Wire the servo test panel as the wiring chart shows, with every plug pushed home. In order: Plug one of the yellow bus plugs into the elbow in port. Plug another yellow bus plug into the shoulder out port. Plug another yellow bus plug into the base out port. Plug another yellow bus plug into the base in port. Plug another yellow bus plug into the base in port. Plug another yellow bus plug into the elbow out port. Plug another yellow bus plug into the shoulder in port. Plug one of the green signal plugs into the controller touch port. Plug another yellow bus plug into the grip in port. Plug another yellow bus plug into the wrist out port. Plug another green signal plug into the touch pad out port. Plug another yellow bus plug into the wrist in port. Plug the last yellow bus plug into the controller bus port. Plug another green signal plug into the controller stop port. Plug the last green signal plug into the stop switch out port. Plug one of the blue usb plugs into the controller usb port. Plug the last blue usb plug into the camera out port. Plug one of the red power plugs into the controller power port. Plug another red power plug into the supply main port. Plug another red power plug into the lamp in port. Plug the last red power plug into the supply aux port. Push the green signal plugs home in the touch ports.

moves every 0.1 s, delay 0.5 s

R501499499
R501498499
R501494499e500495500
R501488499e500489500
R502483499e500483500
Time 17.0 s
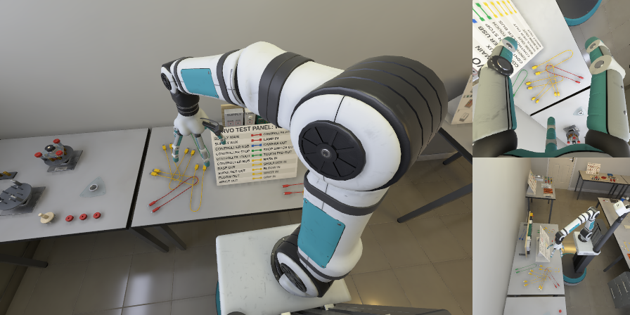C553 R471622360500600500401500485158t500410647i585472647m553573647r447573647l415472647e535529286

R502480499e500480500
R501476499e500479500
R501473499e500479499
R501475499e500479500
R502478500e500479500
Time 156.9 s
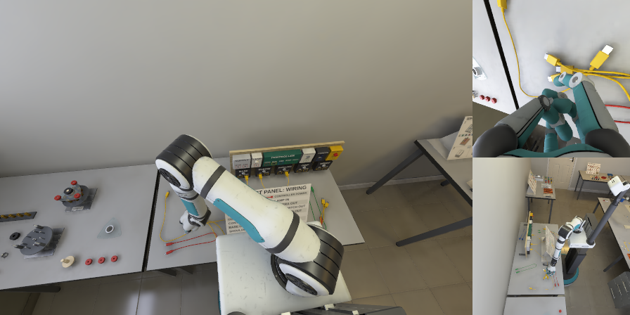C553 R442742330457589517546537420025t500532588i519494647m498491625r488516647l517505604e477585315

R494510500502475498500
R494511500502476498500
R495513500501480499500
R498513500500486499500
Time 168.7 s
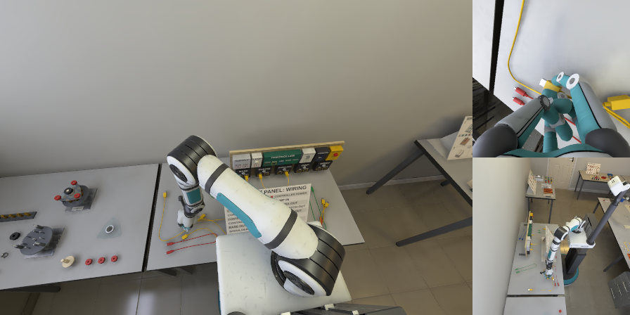C553 R435751329461591489588534467018t500532588i517492648m498491625r493505643l517505604e479594323

hold
hold
hold
Ri503502498r498505500
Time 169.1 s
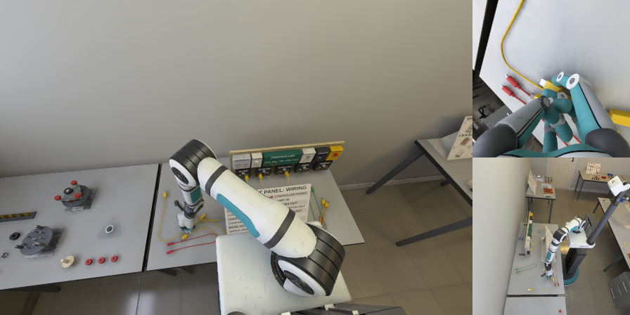C553 R436755326465592481593533485018t500532587i517492648m498491625r493505643l517505604e478599324

Ri508503499r494508500
Ri512503499r494508500
Ri509502499r493508500
Ri501500500r495508501
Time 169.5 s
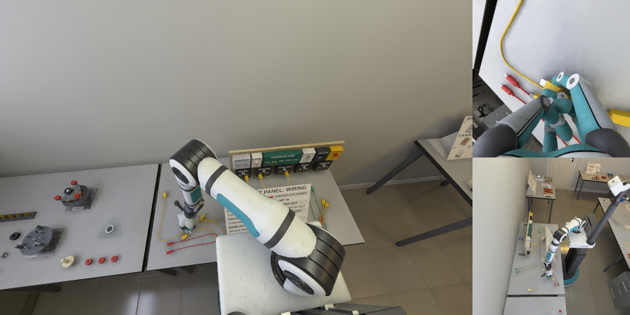C553 R436755326465592480594533486018t500532588i517492648m498491625r493505643l517505604e478599324

Ri493498501r498504502
Ri488496500
Ri487494500
Ri495499500r502499501
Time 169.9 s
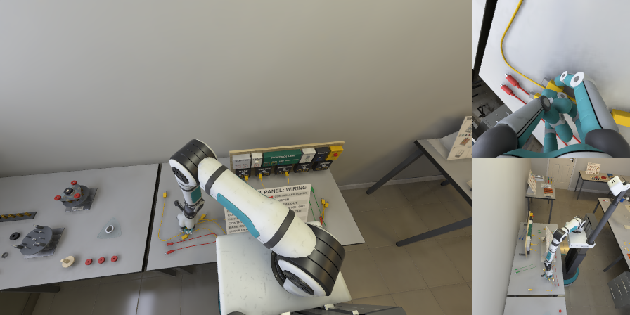C553 R436755326465592480593533486022t500532587i523495646m498491625r489511642l517505604e478599324

Ri502502500r502499501
Rm489492482
Ri504502500r502500501
R501498499
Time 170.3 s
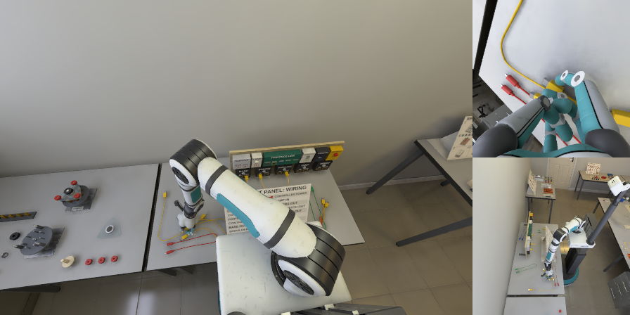C553 R436755327465592480594533486028t500532588i520493647m498491625r484517644l517505604e478599324

R501491499500501501500
R503483500501502502500
R512478502500506502500
R522477505498512503500
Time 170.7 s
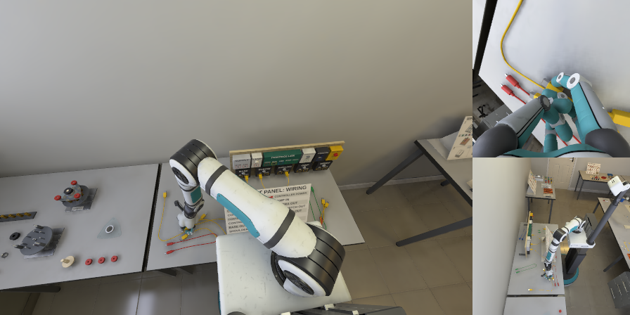C553 R436755326465592480594533486026t500532587i517493646m498491625r486516645l517505604e478599324

R530482507497518503500
R533488508498520502500
R528493506498518502500
R522496504499516502500
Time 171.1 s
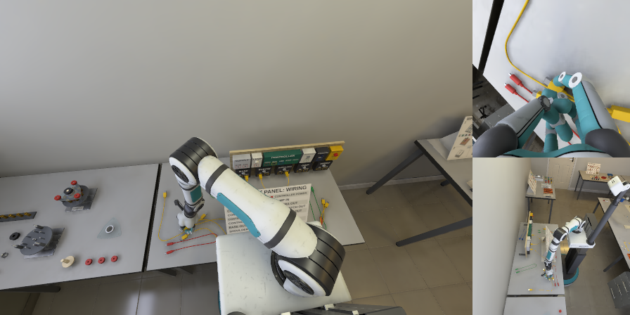C553 R436752327464591481593534485026t500532588i519494647m498491625r488517646l517505604e479596324

R516497503500512502500
R511498502501508501500
R507499501501504501500
hold
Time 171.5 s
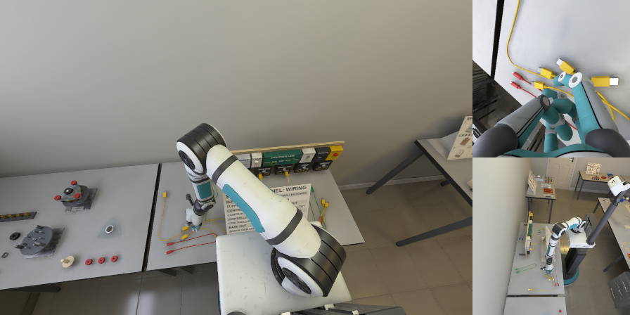C553 R447744330457589488585536462026t500532588i519494647m498491625r488517646l517505604e486587328

R501499499
hold
hold
hold
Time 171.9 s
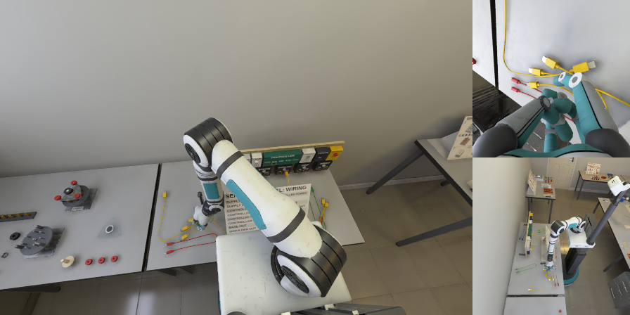C553 R455743332453588496575538447026t500532588i519494647m498491625r488517646l517505604e489586330

R493504504500501498500
R485510508500501497500
R481517510
R481522510500500501500
R488521507500500502500
